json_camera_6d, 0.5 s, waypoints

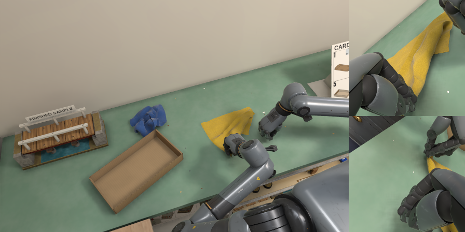R 408 84 1172, 26 55 79, -90 43 -1, 0, tips 16 48 122, 24 53 124, 6 50 124, -13 51 121. L 247 144 1137, 3 56 82, 36 76 -54, 0, tips 15 -40 124, 23 -46 123, 6 -53 125, -13 -48 121. Camera 1027, -7 -63 -77
{"right": {"position": [0.408, 0.084, 1.172], "rotation": [0.341, 0.717, -0.608, -0.904, 0.427, -0.005], "gripper": 0.000, "thumb": [0.016, 0.048, 0.122], "index": [0.024, 0.053, 0.124], "middle": [0.006, 0.050, 0.124], "ring": [-0.013, 0.051, 0.121]}, "left": {"position": [0.247, 0.144, 1.137], "rotation": [0.934, -0.312, 0.176, 0.357, 0.764, -0.537], "gripper": 0.000, "thumb": [0.015, -0.040, 0.124], "index": [0.023, -0.046, 0.123], "middle": [0.006, -0.053, 0.125], "ring": [-0.013, -0.048, 0.121]}}

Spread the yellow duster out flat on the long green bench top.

{"right": {"position": [0.410, 0.103, 1.169], "rotation": [0.344, 0.713, -0.611, -0.910, 0.415, -0.028], "gripper": 0.000, "thumb": [0.018, 0.058, 0.117], "index": [0.024, 0.047, 0.122], "middle": [0.006, 0.047, 0.123], "ring": [-0.013, 0.052, 0.121]}, "left": {"position": [0.255, 0.163, 1.134], "rotation": [0.934, -0.312, 0.176, 0.357, 0.769, -0.530], "gripper": 0.000, "thumb": [0.018, -0.058, 0.117], "index": [0.023, -0.039, 0.120], "middle": [0.006, -0.048, 0.122], "ring": [-0.013, -0.048, 0.121]}}
